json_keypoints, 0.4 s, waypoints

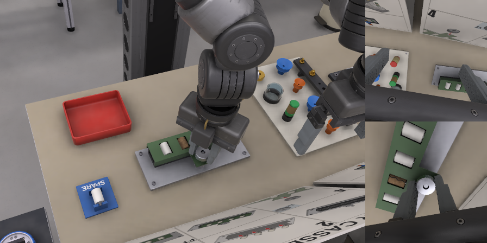R 532 -123 54, 0 0 -100, 75 66 0, 28. L 631 44 179, 0 0 -100, 0 -100 0, 110. Camera 856 -351 635, -54 29 -79, 33 94 12
{"right": {"points": [532.3, -122.2, 173.9, 514.2, -138.2, 53.9, 550.2, -106.9, 53.8]}, "left": {"points": [631.1, 43.9, 298.5, 631.1, -21.0, 178.5, 631.1, 109.0, 178.6]}}

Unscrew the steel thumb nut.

{"right": {"points": [532.6, -121.9, 174.5, 513.1, -146.9, 54.6, 552.0, -97.7, 54.4]}, "left": {"points": [631.3, 44.1, 298.3, 631.4, -20.8, 178.3, 631.3, 109.2, 178.3]}}
